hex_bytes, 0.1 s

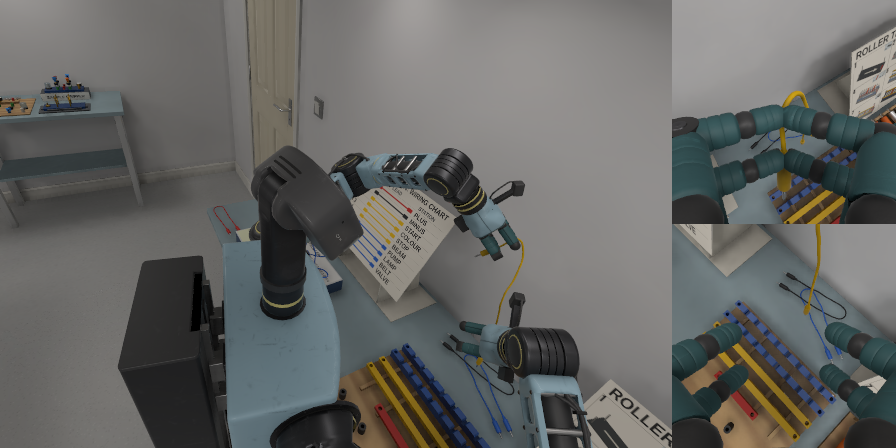R 351 557 420, 17 77 62, 97 0 -26, 56, tips 19 -37 119, 19 36 119, -19 36 119, -19 -37 119. L 393 421 558, 74 67 -6, -8 0 -100, 0, tips 19 5 109, 19 -6 109, -19 -6 108, -19 7 108. Base. Camera 862, 5 58 81, 100 -9 0

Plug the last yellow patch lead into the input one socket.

8008008008008008007DA800800800800800800800800800800800800800800800800800800FFF800800800800800800800800800800800800800800800
